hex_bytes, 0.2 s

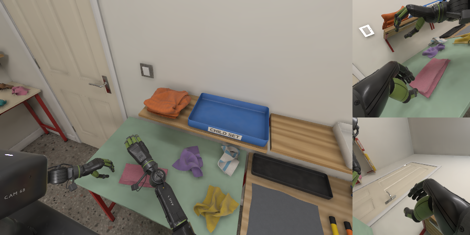R -219 663 545, -40 33 86, -48 -87 11, 30, tips 15 24 124, 21 69 125, 4 69 125, -12 70 121, -27 72 109. L -348 813 474, 46 88 13, -62 42 -67, 22, tips 16 -28 124, 21 -66 125, 4 -65 125, -13 -66 122, -28 -68 109. Base. Camera 923, 0 67 75, 100 0 0

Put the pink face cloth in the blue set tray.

7497919138E376C8A5AE9800800800800800800800800800800800800800800800800800800800800800C5B800800800800800800800800800800800800800800800800800800
